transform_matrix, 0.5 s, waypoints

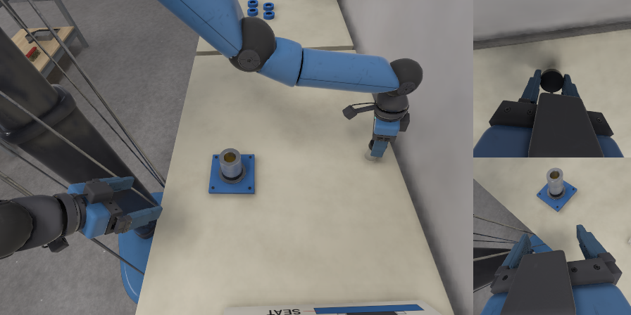R 237 24 172, 4 70 -71, 100 -5 0, 94. L 564 549 58, 16 6 -98, 34 -94 0, 44. Base. Camera 558 10 634, -40 39 -83, 76 64 -7
right matrix: 0.035 0.999 0.039 0.237 0.708 -0.053 0.705 0.024 0.706 0.003 -0.709 0.172; gripper: 0.094
left matrix: 0.926 0.341 0.164 0.564 0.337 -0.940 0.057 0.549 0.173 0.002 -0.985 0.058; gripper: 0.044
base: 0.000 0.000 0.000

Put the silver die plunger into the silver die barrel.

right matrix: 0.035 0.999 0.039 0.237 0.707 -0.053 0.705 0.024 0.706 0.003 -0.708 0.172
left matrix: 0.925 0.342 0.166 0.560 0.337 -0.940 0.058 0.546 0.176 0.002 -0.984 0.129; gripper: 0.034
